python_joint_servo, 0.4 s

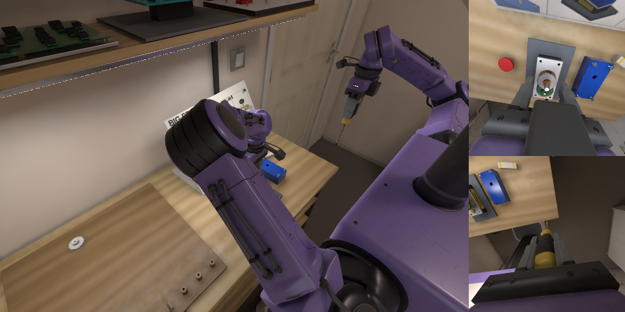R joints 127 86 89 131 2 -153 -66, 319 -319 1140, 0 0 -100, 2 -100 0, 30. L joints 128 7 50 99 -31 -68 90, 449 -3 960, 0 0 -100, 10 -99 0, 53. Torso joints 751. Base. Camera 108 388 1523, 54 -49 -68, -67 -75 1
right.servo_j([2.215, 1.501, 1.559, 2.281, 0.031, -2.675, -1.149])
right.gripper.move(0.030)
left.servo_j([2.239, 0.115, 0.879, 1.720, -0.546, -1.183, 1.579])
left.gripper.move(0.053)
torso.move(0.751)
base.move(0.000, 0.000, 0.000)

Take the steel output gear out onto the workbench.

right.servo_j([2.216, 1.501, 1.559, 2.280, 0.034, -2.677, -1.147])
right.gripper.move(0.020)
left.servo_j([2.209, 0.110, 0.872, 1.721, -0.587, -1.155, 1.587])
base.move(0.000, 0.000, -0.001)
